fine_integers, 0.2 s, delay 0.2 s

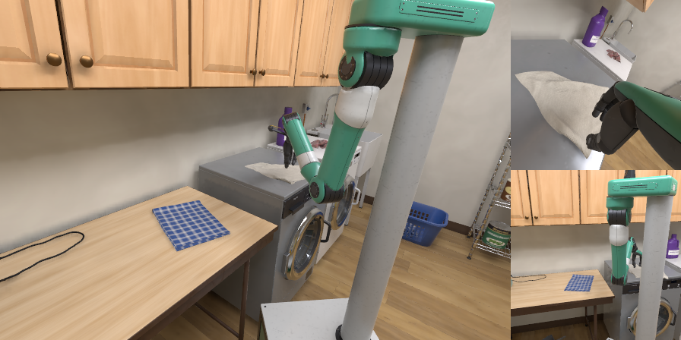R 109 -502 950, 1 0 -100, -55 -84 0, 41, tips 22 27 153, 30 88 155, 5 89 154. Camera 517 780 1393, -17 -92 -35, -99 15 8
10949,-50215,95039,30112,-8942,133,4093,2175,2733,15331,2964,8833,15489,545,8899,15438

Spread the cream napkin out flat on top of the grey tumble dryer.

10018,-49847,93090,31025,-5101,314,4103,2177,2744,15331,2967,8827,15491,531,8911,15437
